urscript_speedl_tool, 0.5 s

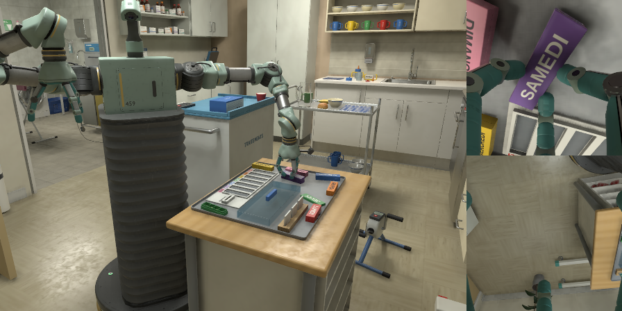R -488 192 968, 0 100 0, 93 0 37, 142, tips 0 -82 147, 71 41 147, -71 41 147. L 248 550 1411, 7 99 12, 26 9 -96, 33, tips 0 23 145, 26 -15 146, -20 -9 145. Base. Camera 584, 0 31 95, 100 0 0

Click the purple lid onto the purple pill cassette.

speedl(in_tool([0.000, 0.000, 0.000, 0.00, 0.00, 0.00]), a=5) # right
rq_move(0) # right
set_thumb([0.000, 0.000, 0.000]) # right
set_index([0.000, 0.000, 0.000]) # right
set_middle([0.000, 0.000, 0.000]) # right
speedl(in_tool([0.001, 0.001, 0.006, -0.10, -0.08, 0.00]), a=5) # left
rq_move(222) # left
set_thumb([0.000, 0.000, 0.000]) # left
set_index([0.002, 0.003, 0.000]) # left
set_middle([-0.001, -0.004, 0.000]) # left
set_base([0.000, 0.000, 0.000])
